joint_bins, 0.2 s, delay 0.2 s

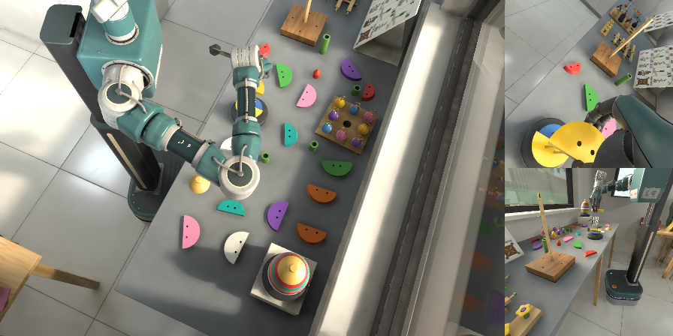R joints 81 30 -80 125 73 -74 26, 377 68 1019, -3 -15 -99, 35 92 -15, 41, tips 15 17 124, 24 74 125, 6 74 125, -10 42 56, -22 42 51. Torso joints 728. Base. Camera 383 -652 2061, 1 38 -93, 100 6 4

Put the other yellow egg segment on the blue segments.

123 125 124 124 121 131 128 70 128 128 128 128 128 128 128 128 128 128 128 128 128 128 128 128 128 128 128
